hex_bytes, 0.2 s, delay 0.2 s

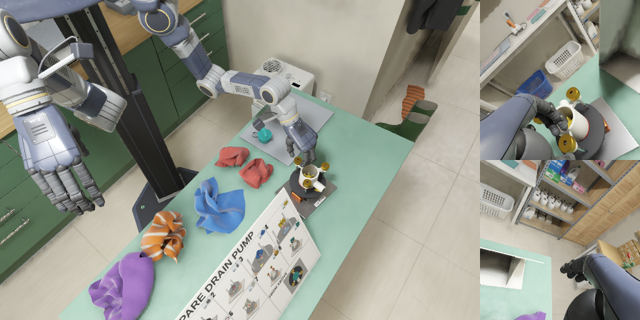R -296 439 284, 0 100 0, 44 0 -90, 96, tips 15 -12 123, 21 106 124, 4 106 125, -13 107 122, -28 104 102. L 126 813 560, 0 100 0, -71 0 71, 30, tips 15 -24 124, 24 -70 126, 7 -70 125, -10 -40 66, -22 -39 59. Base. Camera 966, -6 82 57, 100 7 0

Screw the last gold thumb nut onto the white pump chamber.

80080080080080080000080080080080080080080080080080080080080080080080080781D7F5805810D6D8017E680080083680180082A800800800800800800800800800800
